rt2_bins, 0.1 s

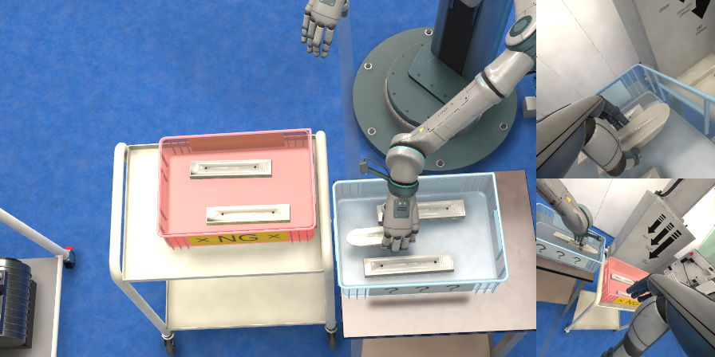R 463 -7 969, 0 0 -100, 95 31 0, 93, tips 15 -10 122, 21 103 119, 4 105 123, -13 105 119, -28 101 98. L 667 350 757, 12 -7 -99, -71 -71 -4, 37, tips 16 -22 122, 21 -74 123, 4 -73 123, -13 -72 119, -28 -71 108. Camera 1177 700 2571, -21 -32 -92, -71 70 -8

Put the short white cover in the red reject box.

0 127 123 128 128 128 128 0 128 128 128 128 128 128 128 128 128 128 128 128 128 128 128 129 124 145 128 128 128 195 128 128 128 128 128 128 128 128 128 128 128 128 128 128 128
